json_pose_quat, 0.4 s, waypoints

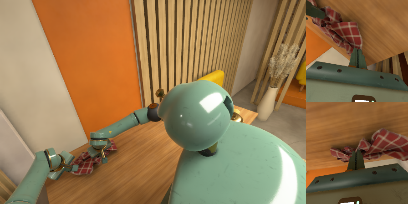R 671 -20 837, 44 -11 -89, 21 98 -2, 2. L 710 131 861, 35 -31 -88, -8 93 -36, 2. Base. Camera 76 249 1477, 51 -70 -50, -83 -56 -6
{"right": {"position": [0.671, -0.020, 0.837], "rotation": [0.229, 0.101, 0.967, -0.035], "gripper": 0.002}, "left": {"position": [0.710, 0.131, 0.861], "rotation": [0.167, -0.069, 0.968, -0.172], "gripper": 0.002}, "base": [0.000, 0.000, 0.000]}

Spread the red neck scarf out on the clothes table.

{"right": {"position": [0.655, -0.067, 0.891], "rotation": [0.219, 0.093, 0.970, -0.038], "gripper": 0.000}, "left": {"position": [0.699, 0.113, 0.910], "rotation": [0.181, -0.052, 0.972, -0.139], "gripper": 0.000}}
